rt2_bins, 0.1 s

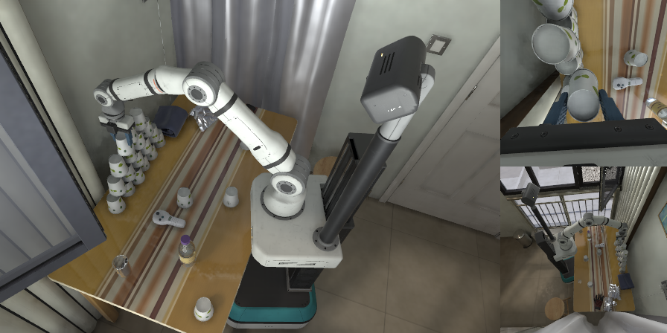R 664 -211 327, 0 1 -100, -95 31 1, 49. Base. Camera 281 649 1297, -8 -61 -79, -100 1 9

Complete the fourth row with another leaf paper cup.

0 130 128 127 128 128 128 143 128 128 128
